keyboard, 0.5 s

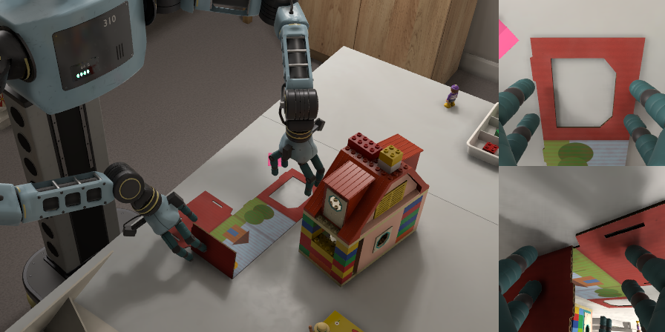R -99 1080 953, 57 82 10, -26 7 96, 77, tips 19 -47 131, 19 46 131, -19 47 131, -19 -48 131. L 142 1062 1131, 3 100 3, 75 0 -66, 83, tips 18 50 131, 19 -50 131, -19 -50 131, -19 50 131. Base. Camera 1111, 2 67 74, 100 -3 0

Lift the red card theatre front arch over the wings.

R> index 0 1 0 L> d46 f33 w45 i1 l1
